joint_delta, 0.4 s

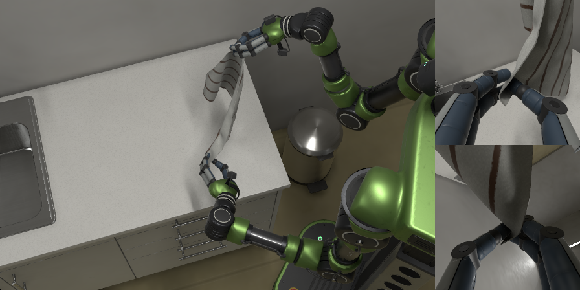R joints 3 16 139 7 -95 -85, 585 -130 493, 65 70 -30, -57 71 42, 0, tips 0 -3 146, 12 6 147, -12 4 147. L joints 11 -6 104 66 -89 -10, 553 103 219, 79 -61 -11, -58 -66 -48, 0, tips 0 7 146, 12 -4 148, -12 -2 147. Torso joints 816. Camera 148 768 1951, 21 -38 -90, -88 -48 -1

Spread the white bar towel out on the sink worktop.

R518395532494460760500t500523486i500481490m500483491 L535451629394504514500t500477487i500520490m500518491
